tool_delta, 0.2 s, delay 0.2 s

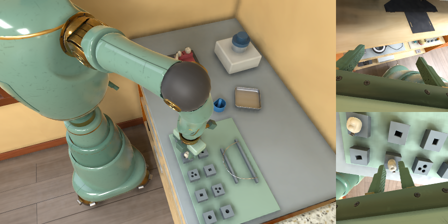R 66 845 389, 0 100 0, 65 0 -76, 28. L -253 983 859, 73 65 -19, -16 -11 -98, 110. Base. Camera 1787, 0 83 56, 100 1 0

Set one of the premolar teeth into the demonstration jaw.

R500500506500500499503 L500500500
